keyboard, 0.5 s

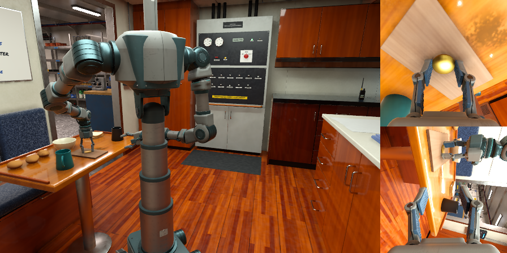R -387 436 1314, -91 31 28, -29 -95 10, 60. L -627 498 1337, -1 100 3, 87 0 49, 42. Base. Camera 1270, 0 25 97, 100 0 0

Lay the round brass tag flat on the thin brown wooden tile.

L> r4 z18
